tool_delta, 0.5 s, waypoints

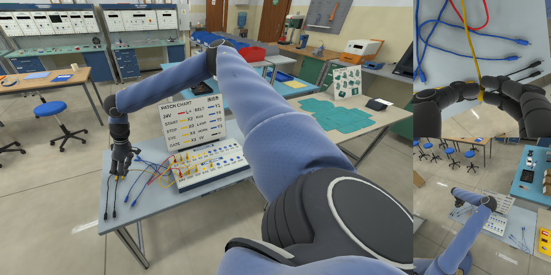R -411 655 556, -19 98 -8, -12 -10 -99, 1, tips 0 -15 159, 15 6 160, -15 12 161. Base. Head -44 38. Camera 757, 0 62 78, 100 0 0

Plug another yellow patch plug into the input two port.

R504496435513493572499t500515490i500489492m500486492 B500500500
